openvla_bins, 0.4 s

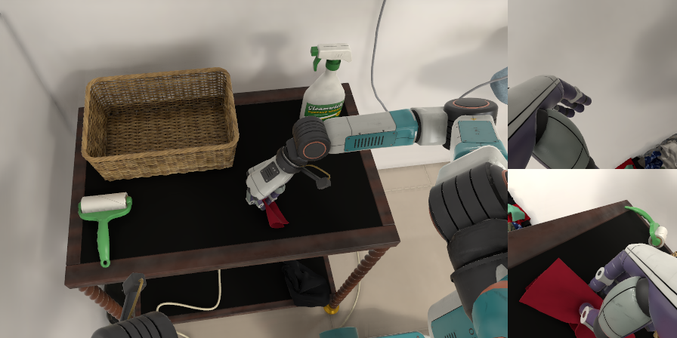R 25 81 1022, -2 50 86, -91 34 -23, 0, tips 15 41 119, 23 55 121, 6 55 122, -8 29 64, -17 31 56. L -234 285 602, -2 50 87, 99 -11 9, 93, tips 15 10 122, 21 -103 119, 4 -105 123, -13 -106 119, -28 -102 98. Camera 943, 3 -50 -87

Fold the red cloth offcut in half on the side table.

127 128 127 122 116 135 3 128 125 129 128 132 129 128 132 128 127 128 131 128 128 130 128 128 128 128 128 128 255 128 128 128 128 128 128 128 128 128 128 128 128 128 128 128
